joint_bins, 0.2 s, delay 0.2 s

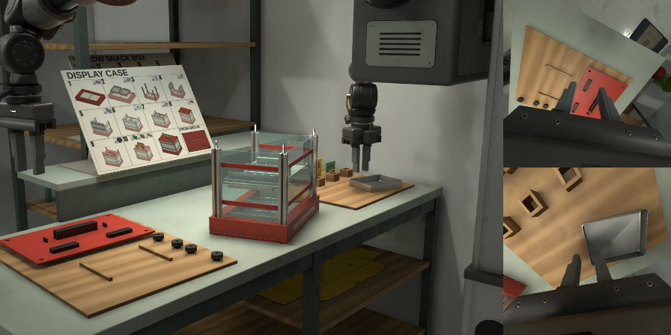R joints 80 57 -121 96 -52 -9 -31, 433 -451 77, -1 0 -100, -36 -93 0, 24. L joints 93 34 -125 46 -67 25 23, 633 482 216, 0 0 -100, 99 11 0, 40. Torso joints 916. Base. Camera -358 1064 454, 61 -76 -22, -78 -62 0

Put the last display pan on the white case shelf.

127 128 128 127 129 128 127 56 128 128 128 129 128 127 129 93 128 128 128 128
